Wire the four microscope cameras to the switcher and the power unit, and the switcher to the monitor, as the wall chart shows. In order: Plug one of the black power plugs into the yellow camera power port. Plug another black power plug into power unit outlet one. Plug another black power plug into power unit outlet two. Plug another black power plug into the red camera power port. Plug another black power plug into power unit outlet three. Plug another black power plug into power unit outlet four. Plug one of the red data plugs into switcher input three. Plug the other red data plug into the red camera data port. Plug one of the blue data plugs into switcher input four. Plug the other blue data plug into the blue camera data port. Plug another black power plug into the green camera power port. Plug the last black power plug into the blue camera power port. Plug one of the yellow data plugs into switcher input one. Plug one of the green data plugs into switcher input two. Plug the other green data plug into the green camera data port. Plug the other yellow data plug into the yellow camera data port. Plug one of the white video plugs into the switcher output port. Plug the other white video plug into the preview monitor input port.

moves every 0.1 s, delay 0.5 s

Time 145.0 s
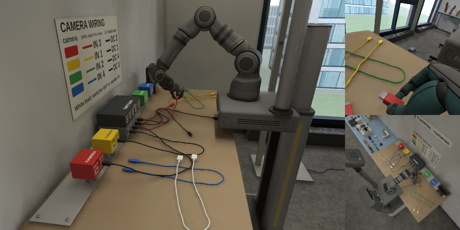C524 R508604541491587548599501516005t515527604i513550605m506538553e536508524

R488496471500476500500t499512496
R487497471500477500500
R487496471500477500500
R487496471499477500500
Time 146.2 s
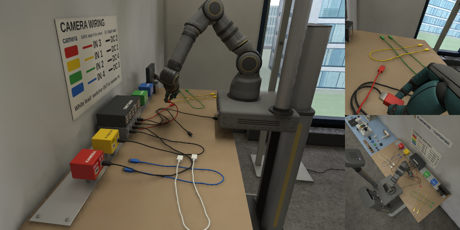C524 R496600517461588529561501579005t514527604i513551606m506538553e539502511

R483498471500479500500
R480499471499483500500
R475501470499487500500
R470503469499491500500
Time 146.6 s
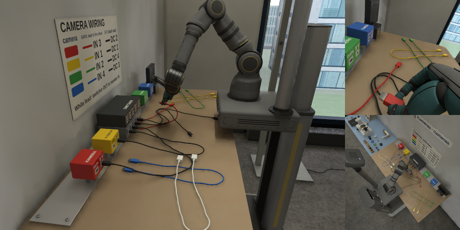C524 R491599508455587518540501592005t513527604i513551606m506538553e540501508

R467505468500494500500
R466506470500496500500
R468506475500497501500
R471506483500497501500t501515495i503484494
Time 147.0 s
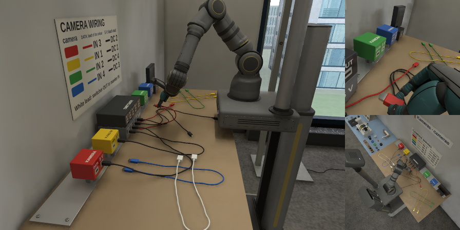C524 R485598499452587509521502598005t513527604i513551606m506538553e539502506

R476505491t501517494i503482493
R481504497t502520493i503479491
Rt501513496i501486495
Rt502512496i501487495
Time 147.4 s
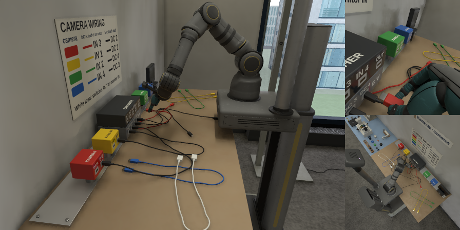C524 R476600490452588506516501599005t513527604i513551606m506538553e534506503

R498500501
hold
hold
hold
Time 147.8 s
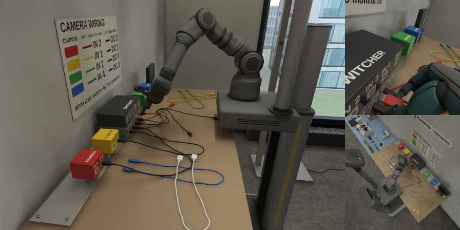C524 R468602486452587505514501599004t512528604i515550606m506538553e530512500

hold
hold
R499498501499503499500
R498497500499505498500
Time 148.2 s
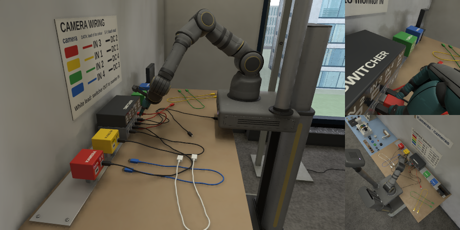C524 R468602486451587505513502599005t513527604i513550605m506538553e530513500

R497497501499506498500
R497497501499505498500
R496498501
R497499501
R496499501
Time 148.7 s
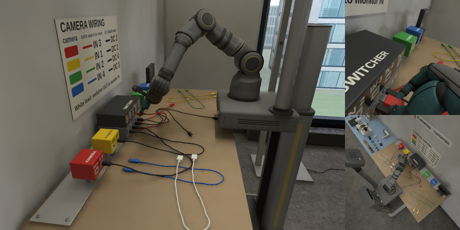C524 R467602487452587505515502599005t513527604i513550605m506538553e529513500

R496500501
R496500502
R495500502
R495500501t503513496i502488496
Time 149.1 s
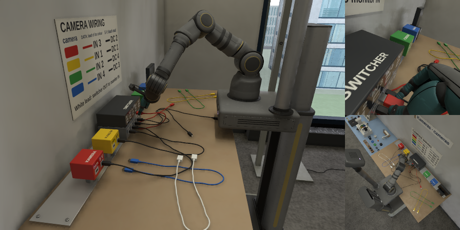C524 R467601487454588507520502598005t513527604i513550605m506538553e529514500

R494500501
R494501500
R494501500t504516495i503485494
R493501500t504518494i503482493
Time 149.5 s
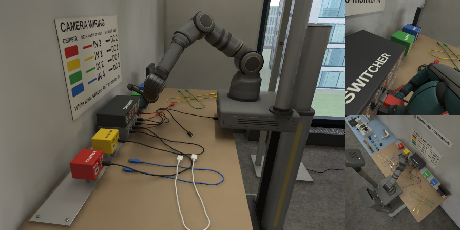C524 R465601487454589507520502598005t513527604i513550605m506538553e528515500

R492501500t505520492i504480491
R491501500t505522491i504477489
R491500501t506524490i505475488
R490500501t506524490i506473487
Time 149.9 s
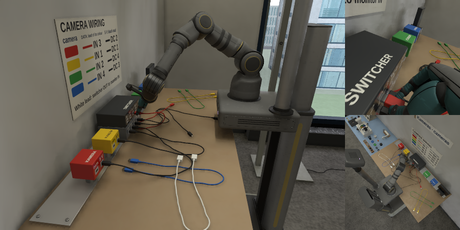C524 R464601487454589507520502598005t512527604i513550606m506538553e528515500

R490500501
R492501501t507524489
hold
hold
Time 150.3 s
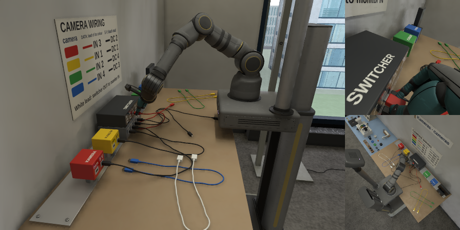C524 R463601486454589507520502598003t512529604i513551606m506538553e527516500

R496501501500497500500
R497500502500495500500
R499500502500493501500
R500500502499493501500
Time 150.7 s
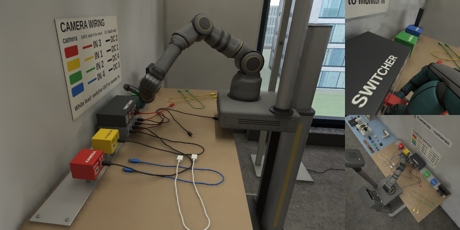C524 R462601487454589507520502598003t511529604i513551606m506538553e527517499

R501500502499493501500
R502500502500493500500
R502499502500494500500
R502499502500495500500
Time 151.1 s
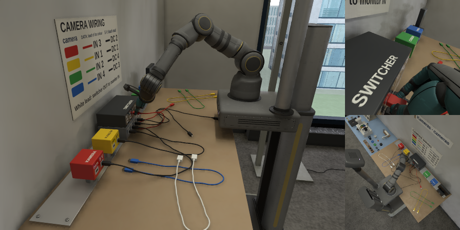C524 R462601487454589507518502598003t511529604i513551606m506538553e527516500

R502499502t504521491i505476489
Rt503514495i503483493
Rt502512496i503486495
Rt502515495i503483494
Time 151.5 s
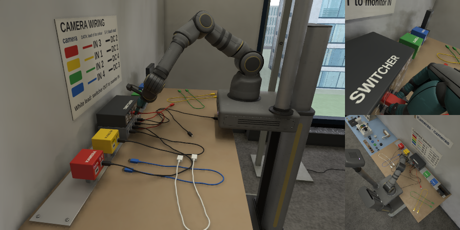C524 R463601487453588503510502599003t514529604i513551606m506538553e529514501

Rt501512497i502488496
Rt501512496
Rt501509497i501491497
Rt500503499i500497499
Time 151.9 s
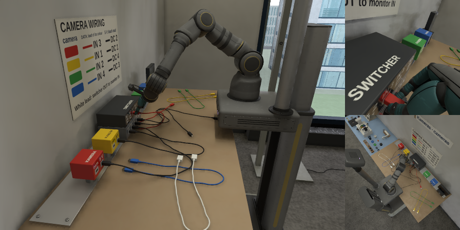C524 R463601487453588501507502600004t515527604i513550605m506538552e529513502

Rt500499500i500501500
Rt500499500i500501500
Rt500498500i500502500
Rt500498500i500502500
Rt500495500i500506500m500500501
Rt499495500i500506500m500500502
Rt498496500m500498506
Rm500498506
Rm500499506
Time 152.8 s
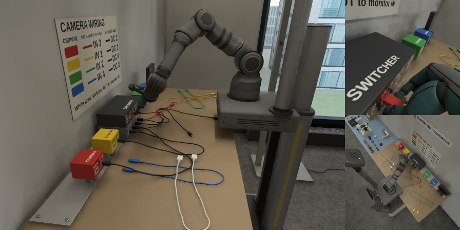C524 R463601487453588501507502600009t515524605i513553606m506538552e530512502

Rt499500500m499500504
Rm499500503
hold
hold
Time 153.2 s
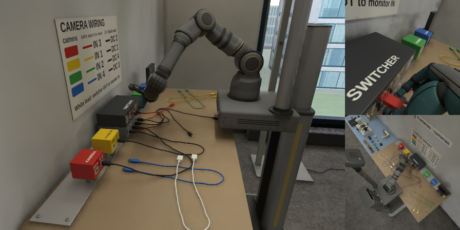C524 R463601487453588501507502600016t514520605i513559606m506537556e530512502

R505494501t500497500i500503500
R512488501
R521482507500503500500
R527479514500506500500
R531480526501510501500
R532483536501514501500e520478514
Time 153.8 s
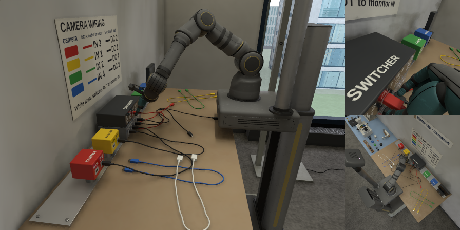C524 R463601487453588501507502600016t513519605i513559606m505536562e530512502

R532487542501516501500e519481515
R530490544501518501500
R526495541501520501500
R520499538501522500500
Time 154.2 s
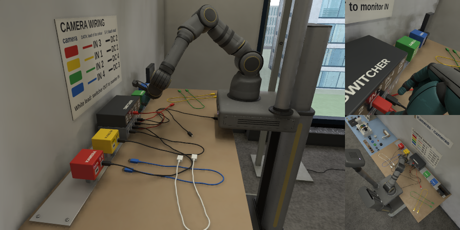C524 R469596489453588502510502599020t513517605i513562606m505536562e535506504

R515502536501524500500
R512504534500524499500
R511506534500525500500
R511506534500524500500
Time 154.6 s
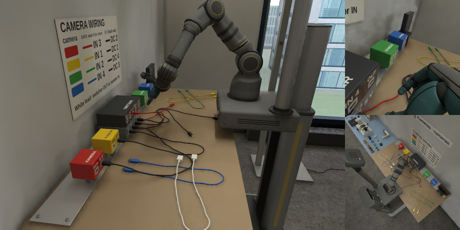C524 R478592500453588510523502597020t513517605i513562606m505536562e539501507

R511506534500525500500
R512506534500524500500
R512506534500524500500
R512506534500524499500
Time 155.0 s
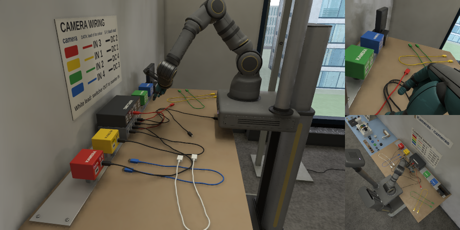C524 R485592512457587522548501588020t513517605i513562606m505536562e540501510

R511506534500525499500
R510506534500525500500
R510506534500525500500
R510506534500524500500
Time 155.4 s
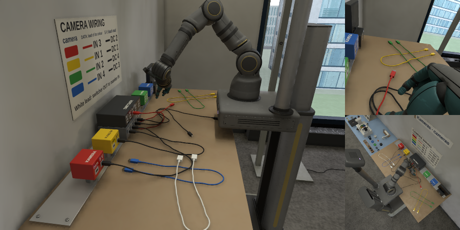C524 R488594522463587532567502574020t513517605i513562606m505536562e539502513

R510506532500524500500
R509508530500524500500
R507510525500524500500
R505512521500524500500
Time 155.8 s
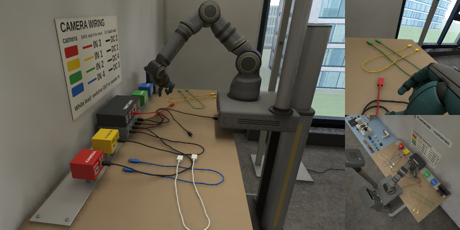C524 R492596533474587541585501552020t513517605i513562606m505536562e536506518

R503513518500524500500
R503514517500524500500
R503514517500524500500
R503515517500524500500
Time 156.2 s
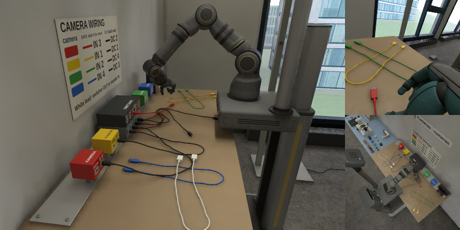C524 R496598542483587546595502532020t513517605i513562606m505536562e535508521

R503515517500524500500
R503515517500524500500
R503515517500524500500
R504515517500524500500
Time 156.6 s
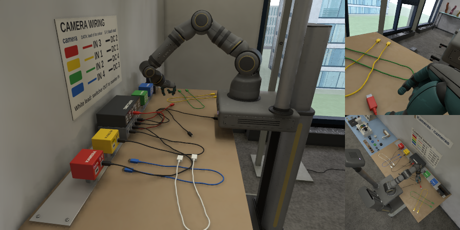C524 R498602548497587549600501503020t513517605i513562606m505536562e531516526

R504516517500524500500
R504518517500522500500
R503523513500517500500
R502527510
